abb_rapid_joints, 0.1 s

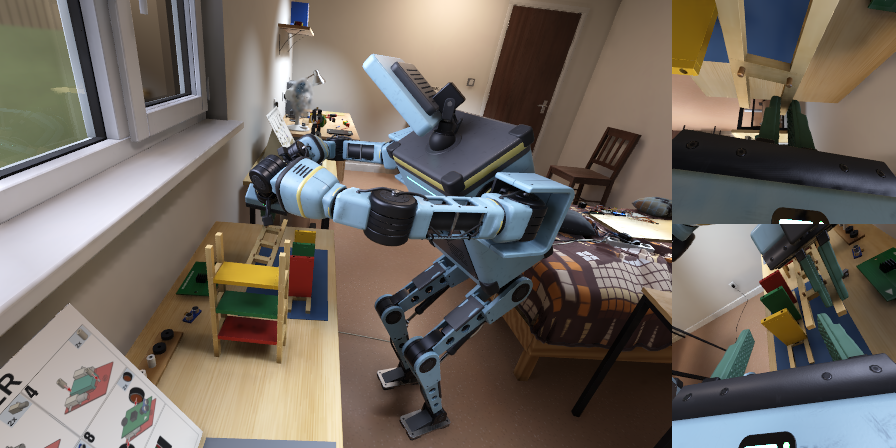R joints 105 62 -69 113 -55 42 -29, 524 -141 187, 20 89 -41, 90 -33 -27, 79. L joints 127 3 -88 56 -64 69 -64, 609 -103 147, -8 -55 -83, 93 -35 14, 11. Torso joints 277. Base. Camera 749 785 581, -33 -84 -44, -94 32 10
T_ROB_R: MoveAbsJ [105.4,62.4,-68.6,112.7,-55.5,42.5,-28.7], vmax, fine, tool0;
T_ROB_R: g_MoveTo 78.6;
T_ROB_L: MoveAbsJ [127.2,3.0,-87.9,56.3,-64.4,69.5,-63.8], vmax, fine, tool0;
T_ROB_L: g_MoveTo 10.6;
Set_torso [276.5];
Set_base [0.0,0.0,0.0];

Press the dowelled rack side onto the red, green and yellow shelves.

T_ROB_R: MoveAbsJ [109.4,58.8,-68.7,107.2,-48.0,45.5,-23.9], vmax, fine, tool0;
T_ROB_L: MoveAbsJ [126.3,8.7,-85.8,65.3,-66.0,63.2,-67.2], vmax, fine, tool0;
T_ROB_L: g_MoveTo 0.0;
Set_torso [277.5];
Set_base [-0.1,-0.1,0.0];
